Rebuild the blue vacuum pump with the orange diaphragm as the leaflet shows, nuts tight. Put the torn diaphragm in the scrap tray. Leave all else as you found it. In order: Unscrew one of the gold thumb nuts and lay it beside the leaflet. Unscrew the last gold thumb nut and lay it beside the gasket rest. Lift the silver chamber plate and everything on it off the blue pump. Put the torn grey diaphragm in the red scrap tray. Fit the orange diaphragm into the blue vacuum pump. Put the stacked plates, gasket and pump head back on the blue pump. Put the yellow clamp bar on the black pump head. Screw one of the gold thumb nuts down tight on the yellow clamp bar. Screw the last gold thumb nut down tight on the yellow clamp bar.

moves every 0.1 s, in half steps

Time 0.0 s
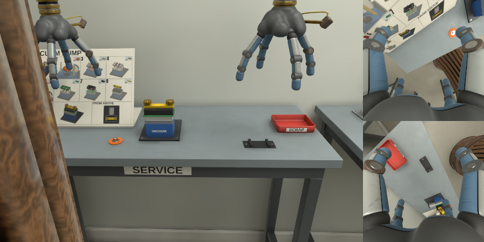C526 R566557449500600500402500482195t500390679i609500679m500609679r391500679e589449353 L401561470500600500598500518195t500610679i610500679m500390679r390500679e329443410

R498498497 L498498497
B499496495
B497487483
B496478472
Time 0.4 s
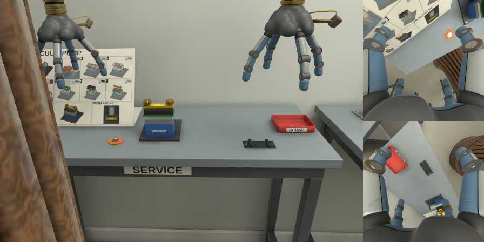C526 R573557444501600499401501486195t500390679i609500679m500609679r391500679e593449350 L409561471501600500599499514195t500610679i610500679m500390679r390500679e334443412

B495475470
B496481478
hold
hold
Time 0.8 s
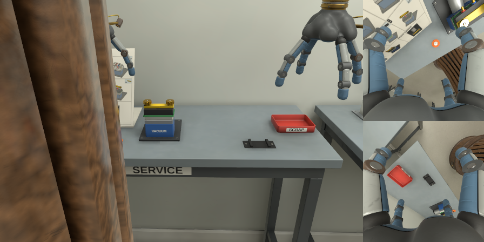C526 R591559435499600500400499491195t500390679i609500679m500609679r391500679e604449339 L428560471499600500600501509195t500610679i610500679m500390679r390500679e350443418

hold
hold
hold
hold
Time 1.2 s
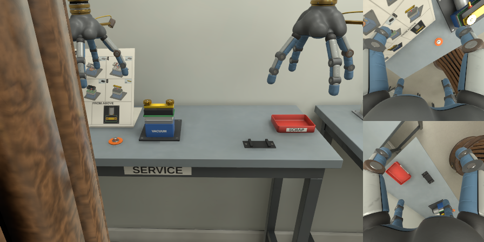C526 R587557436500600500400500490195t500390679i609500679m500609679r391500679e603449340 L424561472500600500600500509195t500610679i610500679m500390679r390500679e348443417

hold
hold
hold
hold
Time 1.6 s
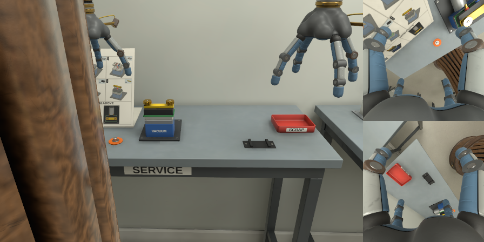C526 R588558436500600500400500491195t500390679i609500679m500609679r391500679e603449339 L426561472500600500600500509195t500610679i610500679m500390679r390500679e349443418

R496496498 L500500497500504500500t500496500i495500500m500505500r505500500
L510500496502510499500t500490500i490500500m500510500r510500500e498526510
L520500496502520499500t500489500i488500500m500512500r512500500e493540514
L522502494500528500500t500491500i489500500m500511500r511500500
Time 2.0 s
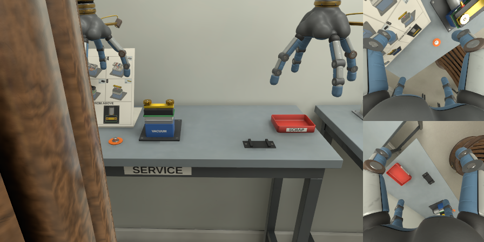C526 R588558436500600500400500491195t500390679i609500679m500609679r391500679e603449339 L428561472500600500600500498177t500599679i598500679m500402679r402500679e347447419

L524502495500534500500t500494500i489500500m500511500r511500500
R497498497 L524502495500536500500t500494500i489500500m500511500r511500500
L527502495500536500500t500494500i489500500m500511500r511500500
L527502495500536500500t500493500i489500500m500511500r511500500
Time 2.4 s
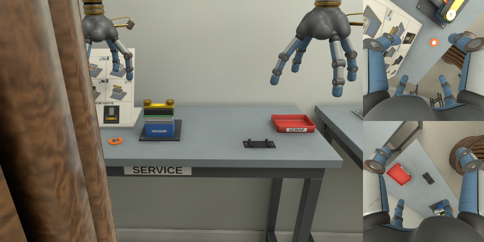C526 R588558436500600500400500491195t500390679i609500679m500609679r391500679e603449339 L435562471500600500596500471155t500590679i584500679m500416679r416500679e350452421

L527502495502536499500t500492500i489500500m500511500r511500500e525516510
L527504495502536499500t500492500i489500500m500511500r511500500e525516510
L529502494500536500500t500491500i488500500m500512500r512500500e525518510
L527502495500536500500t500491500i488500500m500512500r512500500e525518510
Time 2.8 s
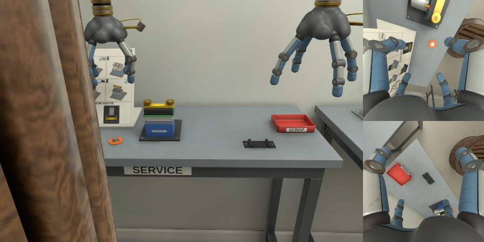C526 R588558436500600500400500491195t500390679i609500679m500609679r391500679e603449339 L441563470500600500584500445130t500579679i570500679m500430679r430500679e354454423

L526504496502536499500t500491500i488500500m500512500r512500500
L529502496502538499500t500491500i488500500m500512500r512500500
L527502495500538500500t500490500i488500500m500512500r512500500
L527502495500536500500t500488500i488500500m500512500r512500500
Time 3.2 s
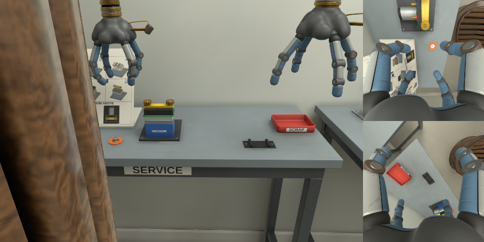C526 R588558436500600500400500491195t500390679i609500679m500609679r391500679e603449339 L447564470500600500564500424103t500567679i555500679m500444679r444500679e358458425

L527502495500536500500t500488500i487500500m500513500r513500500e531514508
L529502494500536500500t500488500i487500500m500513500r513500500
L529502494502536499500t500487500i487500500m500513500r513500500
L527502495502536499500t500487500i487500500m500513500r513500500
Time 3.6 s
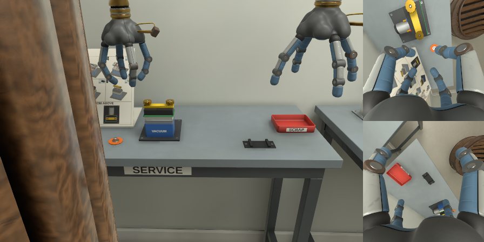C526 R588558436500600500400500491195t500390679i609500679m500609679r391500679e603449339 L454565469500600500541500409071t500550679i540500679m500460679r460500679e363461426

L527502498502536499500t500487500i494500500m500506500r506500500
L529502496500536500500t500487499i494500499m500506499r506500499e531514505
L529504494500536500500t500493499i497500499m500503499r503500499e534512505
L527502495500536500500t500496498i489500496m500511496r511500496
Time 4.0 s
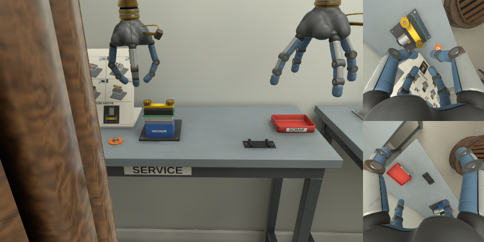C526 R588558436500600500400500491195t500390679i609500679m500609679r391500679e603449339 L461566469500600500514500401050t500537678i533500679m500467679r467500679e369464427

L524502495500534500500t500499500i498500500m500502500r502500500
L522502494502530499500t500497501i501500501m500499501
L516500497502522499500
L509498498502520499500t500499500i499500500m500501500r501500500
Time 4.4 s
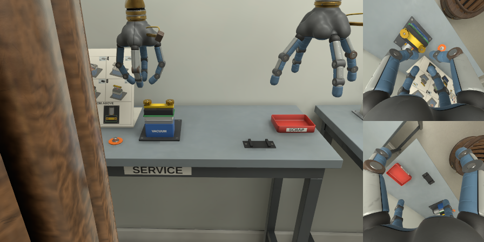C526 R588558436500600500400500491195t500390679i609500679m500609679r391500679e603449339 L465566469501600500493500400045t500534679i531500679m500469679r469500679e372467428

L505498496500546500500t500493496i488500495m500512495r511500495e500548506
L499500496501576502500t500498500i501500500m500499500r499500500e490568506
L496502498501590502500
L496498498500592500500
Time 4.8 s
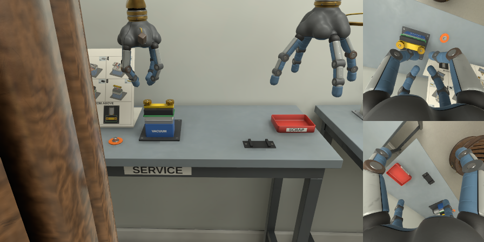C526 R588558436500600500400500491195t500390679i609500679m500609679r391500679e603449339 L466566469500600500440500420042t500532679i530500678m500470678r470500678e370476429

L497498497500592500500e503510500
L499498496502592499500
L500498497502592499500e510510502
L497500497500592500500
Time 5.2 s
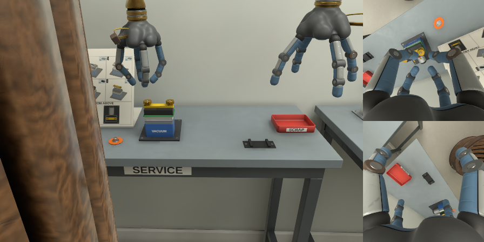C526 R588558436500600500400500491195t500390679i609500679m500609679r391500679e603449339 L466566469501600500405501470044t500532679i532500678m500468678r469500678e370478429

L497498497501592502500e508506501
L497498497501592502500
L499498498500592500500e508508501
L497498497500592500500
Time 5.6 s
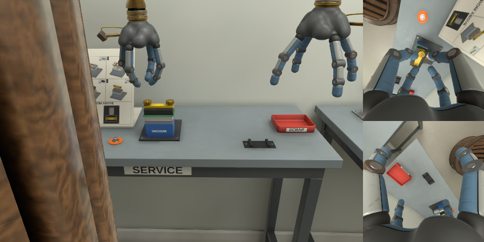C526 R588558436500600500400500491195t500390679i609500679m500609679r391500679e603449339 L466566469500600500412500547044t500532679i532500679m500468678r469500678e370479429

L497498497502592499500e507510502
L497498497502580499500
L497498497500546500500
hold
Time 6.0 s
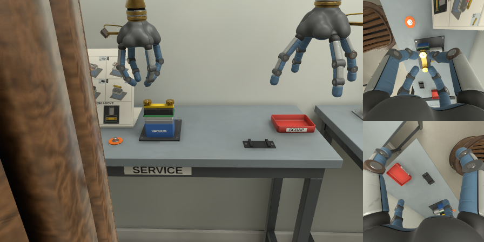C526 R588558436500600500400500491195t500390679i609500679m500609679r391500679e603449339 L466566469500600500443500582044t500532679i532500679m500468678r469500678e369481429

L500498497
hold
hold
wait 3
L499496496
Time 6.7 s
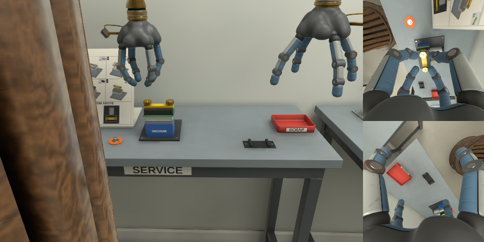C526 R588558436500600500400500491195t500390679i609500679m500609679r391500679e603449339 L466566469500600500443500582044t500532679i532500679m500468678r469500678e370481429

hold
hold
L499508496
L503522495e514510501
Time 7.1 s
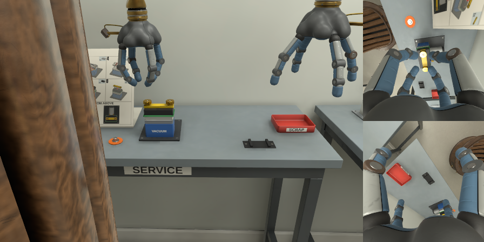C526 R588558436500600500400500491195t500390679i609500679m500609679r391500679e603449339 L466566468500600500443500582044t500532679i532500679m500468678r469500678e370481429

L508540493e517522501
L509554492e523532502
L506554492e516532500
L503544497t500497500i498500500m500502500r502500500
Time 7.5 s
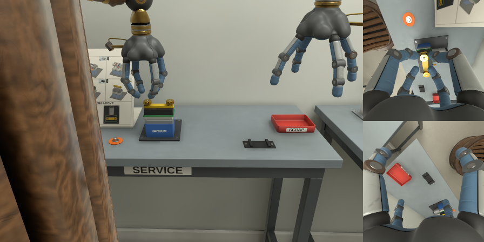C526 R588558436500600500400500491195t500390679i609500679m500609679r391500679e603448339 L468576467500600499443500582044t500532679i532500679m500468678r469500678e372486429

L500534497t500492500i492500500m500508500r507500500
L497522497t500489500i489500500m500511500r511500500
L497510497t500497499i496500499m500504499r504500499
L497502497502500499500t500491496i487500494m500513494r513500494
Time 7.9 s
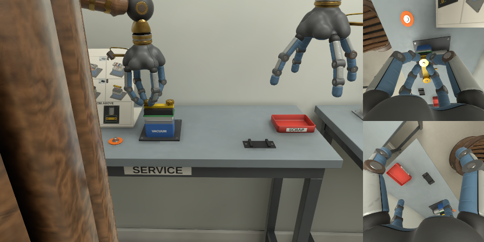C526 R588558436500600500400500491195t500390679i609500679m500609679r391500679e603448339 L468583467500600500443500582027t500523679i523500679m500477679r476500679e373490429

L499498496t500486491i480500488m500520488r520500488
Lt500489495i487500493m500513493r514500493
Rt500503500i498500500m500498500r502500500 L499496496500494500500t500488494i486500492m500514492r517500491
R496498498500504500500t500508500i492500500m500492500r508500500 L499496496500460500500e508502501
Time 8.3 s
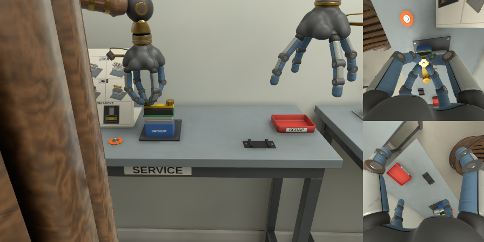C526 R588558436500600500400500491195t500391679i609500679m500609679r391500679e603448339 L468583467500600500441500581022t500522678i520500676m500480676r478500677e373490429

R493498498502508499500t500512500i488500500m500488500r512500500 L499496496500424500500t500487493i484500491m500516491r519500490
R490500498502514499500t500510500i489500500m500489500r511500500 L499496496500408500500t500485492i481500489m499519489r521501488e508502501
R487500500500520500500t500507500i489500500m500489500r511500500 L497496497500406500500t500483490i478500487m499522487r524501486e511496501
R484500503500526500500t500505500i489500500m500489500r511500500 L497496497500406500500r524501485
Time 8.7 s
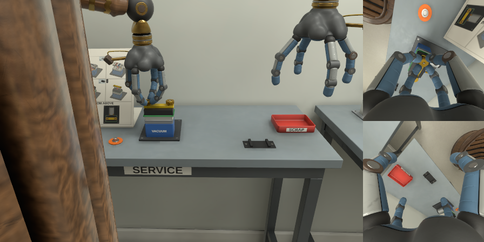C526 R587558436500600500400500501170t500405679i594500679m500594679r406500679e603448340 L468583467500600500405500530021t500521678i520500676m500480676r479500677e373489429

R484502503500528500500t500505500i489500500m500489500r511500500 L497498497500406500500t500483490e504502499
R481504503500530500500t500506500i489500500m500489500r511500500 L497498497500406500500
R481502503500530500500t500508500i489500500m500489500r511500500 L497496497500406500500e511502501
R481502503500530500500t500508500i489500500m500489500r511500500 L497498497499406498500
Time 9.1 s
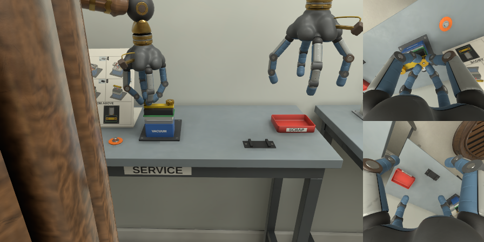C526 R583559438500600500403500524148t500413679i580500679m500580679r420500679e602447343 L468583467500600500409500459021t500521677i520500676m500480676r479500677e373489429

R481502503500532500500t500509500i489500500m500489500r511500500e496496522 L496498495499406498500e506502500
R481502503500532500500t500509500i489500500m500489500r511500500e494496524 L496498495500406500500
R481502503502530499500t500509500i488500500m500488500r512500500e499506517 L496498495500406500500
R481504503502530499500t500509500i488500500m500488500r512500500e506524510 L496498495500406500500
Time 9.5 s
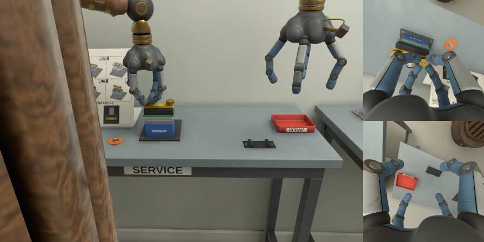C526 R580560439501600500412500547123t500424679i567500679m500567679r433500679e601446346 L468583468501600500458501409021t500521677i520500676m500480676r479499677e373489429

R481504503500530500500t500509500i488500500m500488500r512500500e509532511 L498498494500406500500
R481502503500530500500t500511500i487500500m500487500r513500500 L498498494500406500500
R483502504500530500500t500512500i487500500m500487500r513500500 L496498495497406500500e511502501
R481502503500530500500t500512500i487500500m500487500r513500500 L496498495499406498500m499523486
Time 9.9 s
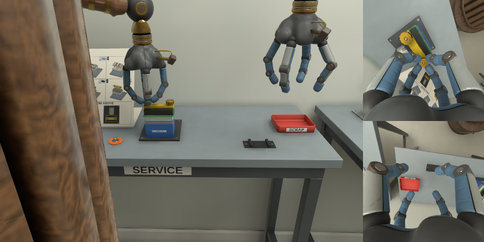C526 R577561440501600500423501564098t500436679i553500679m500553679r447500679e602448348 L468583468500600501520500402021t500521677i520500676m500480677r479499677e373489429

R481502503501530502500t500513500i487500500m500487500r513500500 L498498494500406500500
R481502503503532500500t500513499i487500499m500487499r513500499 L498498494500406500500e508502501
R481502503500532500500t500513499i488500499m500488499r512500499 L498498494500406500500
R483502502500530500500t500513500i494500500m500494500r506500500 L498498494499406498500t500490494i486500492m499514492r515502492e506502500
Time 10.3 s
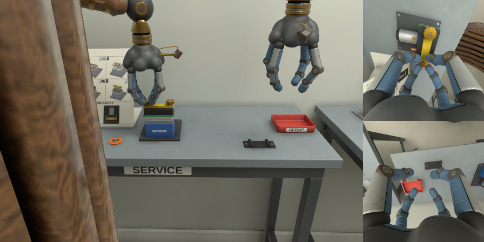C526 R573563441500600500441500581065t500452679i537500679m500537679r463500679e601448350 L468583468500600501580500440021t500521677i520500676m501480676r479499677e373489429

R483502504500530500500t500511500i496500500m500496500r504500500e503518516 L498498494499406498500t500498499i497500499m500503499r503500499
R481502503500530500500t500502500e509532513 L498498494498412501500t500501500i501500500m500499500r499500500
R483504504500532500500t500504498i490500496m500490496r510500496e506526516 L499498496498446501500t500501500m499498500r498500500
R480506504500534500500t500502500i499500500m500499500r501500500e500512518 L499498496500488500500t500501499i501499499r498500499
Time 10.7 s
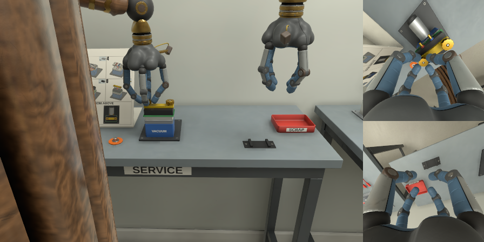C526 R569564443500600500462500592049t500463679i532500679m500532679r468500679e602452352 L468583467500600500600500502025t500523678i522501677m502478677r478499677e373488429

R480504504502534499500t500504501i502500501m500502501r498500501e496504522 L497498497502538499500t500502500i501499500m499498500r497500500
R480502504502532499500t500503501e496502520 L497498497500576500500t500503500i502499499m499498500
R481500503500530500500t500505498i494500497m500494497r506500497e496502520 L497496497500592500500t500502500
R483502504500530500500t500501500i501500500m500501500r499500500e494502524 L499496498500596500500
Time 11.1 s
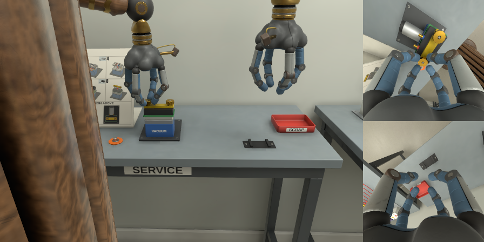C526 R565565444501600500489500599042t500468678i530500678m500530678r470500678e601451356 L468583467500600500591500459030t500525678i525499677m501476677r475499677e373488429

R484504503500532500500e496502520 L499496498500596500500i500501500
R481504503501532502500e496504520 L499496498500594500500t500502500i501501501m500498500r498501500
R481502503501530502500e494502521 L497496497502594499500t500503501i503500502m500497501r497501501
R481502503500530500500 L497496497502594499500m500497501
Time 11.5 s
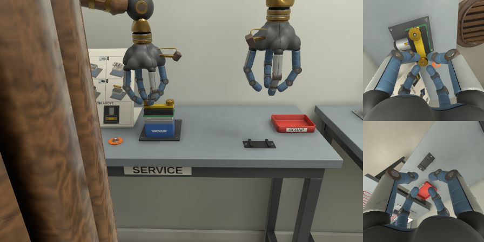C526 R562566446500600500514500599044t500468679i531500679m500531679r469500679e600450359 L468582467500600500540500408034t500527678i526500677m500474677r474500677e373488429

R481502503500530500500 L496498498500594500500t500502501i503500501m500497501r497500501e508508501
R481502503500530500500 L499498498500594500500i502500501r498500501
R483504504500530500500 L500498497500594500500e511506501
R483504504500532500500 L497498497501594502500
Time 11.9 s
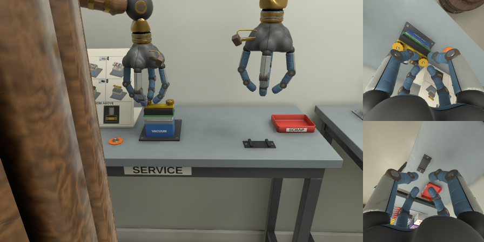C526 R558568447500600500536500593044t500468679i532500679m500532679r468500679e598450363 L468582467501600500469500405038t500529679i529500679m500471678r471500678e373489429

R481502503500532500500e505526515 L497498497501594502500e508502501
R481502503502530499500e509536511 L497498497500594500500
R481504503502530499500 L500498497500594500500
R481504503500530500500 L499498498500594500500e511504501
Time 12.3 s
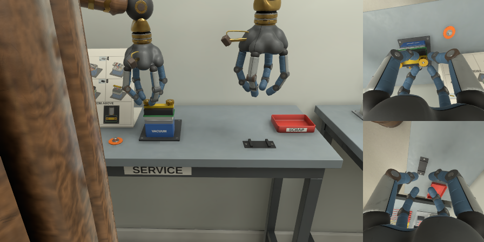C526 R554569448501600500558500582044t500468679i532500679m500532679r468500679e599454365 L468582467500600500414500449038t500529679i529500679m501471678r471500679e373489429

R483502504500530500500 L499498498500594500500
R483502504500530500500 L497498497500594500500e504502499
R481502503501530502500 L499500496500592500500
R481502503501532502500 L497498497502592499500e503502500
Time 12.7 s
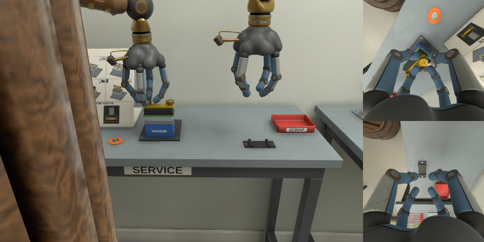C526 R551570450500600500575500566044t500468679i532500679m500532679r468500679e598454368 L468582467500600500402500518038t500529679i529500679m500471678r471500679e373489429

R481504503500532500500 L499498496502594499500
R481502503502530499500e491500523 L499496498500594500500e508502503
R483502504502530499500e491496523 L499498498500594500500
R483504504500530500500 L497498497502594499500
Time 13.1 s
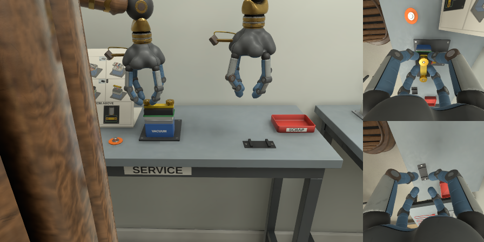C526 R547571451501600500589499546044t500468679i532500679m500532679r468500679e596454371 L468582467500600500438501579038t500529679i529500679m501471678r471500679e373489429

R481504503500532500500 L497500497503594500500e506508500
R481502503500532500500 L499500498501594502500e507502499
R481502503500530500500 L499498496500594500500
R484502503500528500500 L497498497500594500500t500496500i495500500m499504501r504500500e504502499
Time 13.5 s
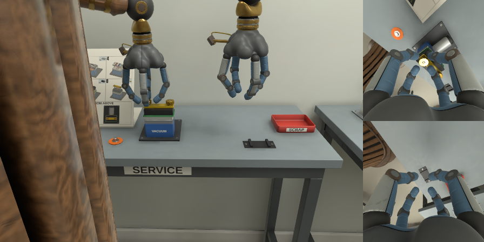C526 R544572452500600499597500523044t500468679i532500679m500532679r468500679e595454375 L468582467500600500506500600038t500529679i529500679m501471678r471500679e373490429

R484502503501526502500 L497500497500594500500m499509501
R486502502503524500500 L499500498502594499500t500495500i495500500m500504500r505500500e506502500
R489502499502518499500 L497502497502594499500t500495500i495500500m500506499r505500500
R492498499500512500500 L497498497500592500500t500496500i495500500r505500500e504504499
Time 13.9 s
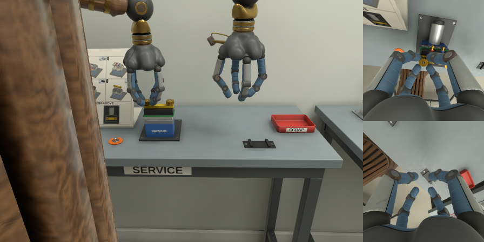C526 R541573453500600500600500505044t500468679i532500679m500532679r468500679e594454377 L468583467500600500571500571027t500523679i524500679m500477679r476500679e373490429

R494496500 L497498497500562500500t500498499i497500498m500503499r503500499
Lt500491495i487501492m500513493r512500493
Lt500484490i477501486m500523486r522500486
Lt500487492i481501489m500518489r517500489
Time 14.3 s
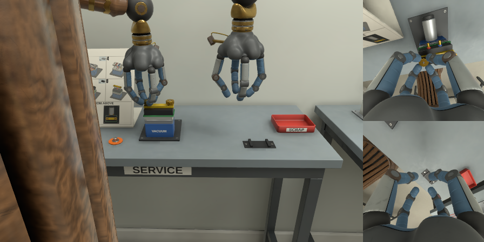C526 R541573454500600500600500503044t500468679i532500679m500532679r468500679e594454377 L468583467500600500587500549022t500522678i521500678m500480678r479500677e373490429

Li482501490r516500491
Lm501517490
hold
R498496494
R499496493
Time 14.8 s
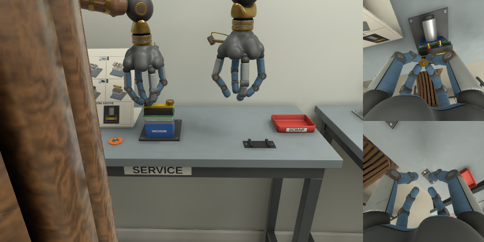C526 R541573453500600500600500503044t500468679i532500679m500532679r468500679e594454377 L468583467500600500587500549022t500522678i521500678m500481677r480500677e373490429

R499496496
hold
hold
L500496497500462500500
L500496497500420500500e511502501
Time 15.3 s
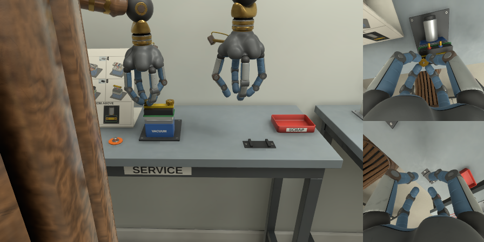C526 R541573453500600500600500503044t500468679i532500679m500532679r468500679e594454377 L468583467500600500581500559022t500522678i521500678m501480677r480499677e373490429

L497496497500406500500t500486493i480500489m499519489r518502490
L497496497500406500500t500484491i477500486m499522487r520502488e506504500
L497496497500406500500t500482490i474500484m499525485r523502486e508500501
L497496497500406500500
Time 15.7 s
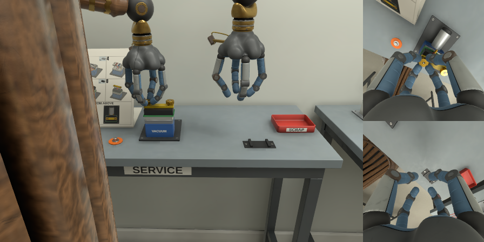C526 R541573453500600500600500503044t500468679i532500679m500532679r468500679e594454376 L468583467500600500522500598022t500522678i521500678m500481677r480500677e373490429

L497496497500406500500e504502499
L497496497500404500500m500524485
L497496497500404500500e508500501
L497496497500406500500
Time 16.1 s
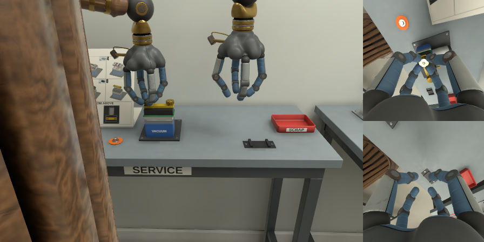C526 R541573453500600500600500503044t500468679i532500679m500532679r468500679e594454377 L468583467500600500459500591021t500522678i520500677m500481677r479500677e373490429

L497496497500406500500e508502501
L496496498500406500500
L495496497500406500500e508502501
L495496497499406498500
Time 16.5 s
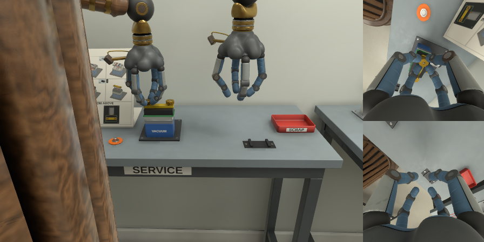C526 R541573453500600500600500503044t500468679i532500679m500532679r468500679e594454376 L468583467500600500406500533021t500522678i520500677m500481677r479500677e373490429

L496496495499406498500e506502500
L496496495500406500500
L496496495500406500500e508500501
L496496495500406500500
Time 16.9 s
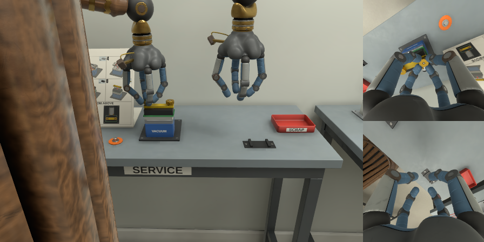C526 R541573453500600500600500503044t500468679i532500679m500532679r468500679e594454377 L468583468501600500407501463021t500521678i520500677m500480677r479500677e373489429

L496496495500406500500e508502501
L496496495499406498500
L496496495499404498500e506502500
L496496495498404501500t500482489i475502485m501525484
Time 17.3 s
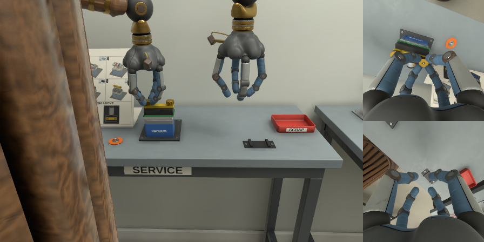C526 R541573453500600500600500503044t500468679i532500679m500532679r468500679e594454376 L468583468501600500456501410021t500521678i521500678m500480677r480500677e373489429

L498496494498406501500e507502499
L498496494500406500500
L498496494500406500500e504502499
L498496494499406498500
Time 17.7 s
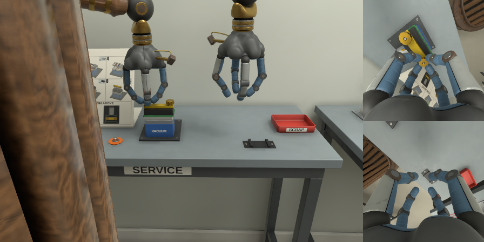C526 R541573453500600500600500503044t500468679i532500679m500532679r468500679e594454377 L468583468500600500526500404021t500521678i521500678m500481677r480500677e373489429

L498496494500406500500e508500501
L498496494500406500500
L499496496500406500500e504500499
L499496496500406500500t500487493i482500490m499518490r516502491
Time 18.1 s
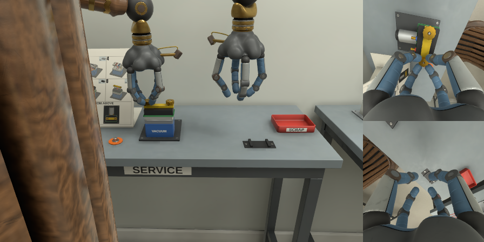C526 R541573453500600500600500503044t500468679i532500679m500532679r468500679e594454376 L468583468500600500584500445021t500521678i521501678m501481677r480499677e373489429

L499496496500406500500t500496498i494500497m500506497r505501497e511500501
L499496496500408500500t500501500i501500500m500499500r499500500
L499496496500438500500t500501500i501500500m500499500r499500500
Lt500502500i501500500m500499500r499500500
